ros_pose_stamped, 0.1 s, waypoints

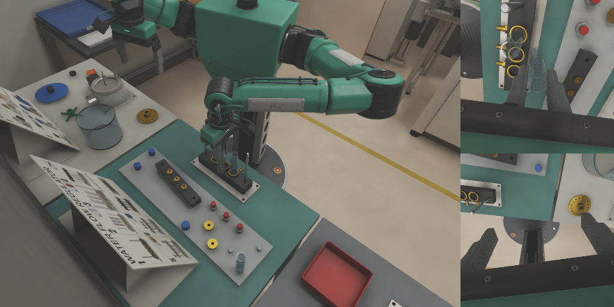R 481 -142 360, 0 0 -100, 0 -100 0, 110. L 531 130 166, 0 1 -100, 96 -29 0, 23. Camera 1052 388 826, -60 -26 -75, -42 91 2
right_pose: {position: {x: 0.4811, y: -0.1422, z: 0.3596}, orientation: {x: 1.000, y: 0.000, z: -0.001, w: 0.000}}
right_gripper: {position: 0.1100}
left_pose: {position: {x: 0.5307, y: 0.1299, z: 0.1660}, orientation: {x: -0.803, y: -0.596, z: -0.003, w: 0.001}}
left_gripper: {position: 0.0232}

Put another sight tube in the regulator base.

right_pose: {position: {x: 0.4809, y: -0.1411, z: 0.3599}, orientation: {x: 1.000, y: 0.000, z: 0.000, w: 0.000}}
left_pose: {position: {x: 0.4963, y: 0.1211, z: 0.1533}, orientation: {x: -0.803, y: -0.595, z: -0.001, w: 0.001}}
left_gripper: {position: 0.0000}
